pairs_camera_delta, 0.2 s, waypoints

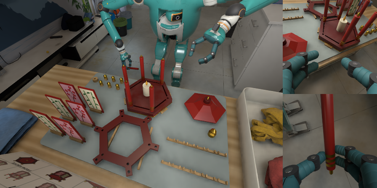R -117 -249 1351, 31 77 57, -60 62 -51, 11, tips 0 -14 145, 12 15 146, -12 14 146. L 253 -170 661, -63 75 19, -64 -64 42, 40, tips 0 29 145, 12 -28 147, -12 -28 147. Base. Camera 1340, -7 -67 -74

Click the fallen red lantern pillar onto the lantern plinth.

R: position x=-1 y=+0 z=-1 rotation rx=-0.1 ry=+0.0 rz=+0.0 grip=-11 thumb thumb_x=+0 thumb_y=+23 thumb_z=-11 index index_x=+0 index_y=-21 index_z=-10 middle middle_x=+0 middle_y=-21 middle_z=-10 | L: position x=-11 y=-5 z=-1 rotation rx=-6.1 ry=-0.9 rz=+8.1 grip=-1 thumb thumb_x=+0 thumb_y=-1 thumb_z=+0 index index_x=+0 index_y=+0 index_z=+0 middle middle_x=+0 middle_y=+0 middle_z=+0
